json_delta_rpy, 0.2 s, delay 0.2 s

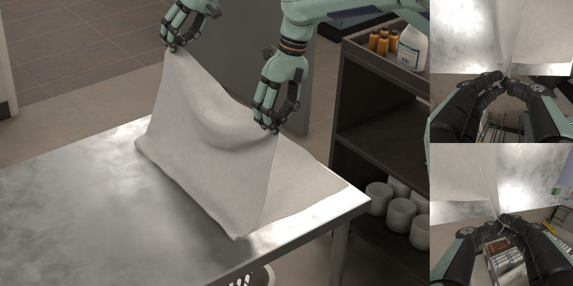R 879 -212 320, 48 20 -86, 59 65 48, 0, tips 0 -7 177, 15 5 179, -15 9 178. L 584 100 295, 18 18 -97, -69 -68 -25, 0, tips 0 8 176, 15 -6 179, -15 -1 177. Camera 483 1478 1191, 14 -81 -57, -99 -17 0

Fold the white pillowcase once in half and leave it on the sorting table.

{"right": {"position": {"x": -8.2, "y": -8.8, "z": -8.2}, "rotation": {"roll": -0.7, "pitch": 2.1, "yaw": 0.2}}, "left": {"position": {"x": -9.1, "y": -8.5, "z": -5.9}}}
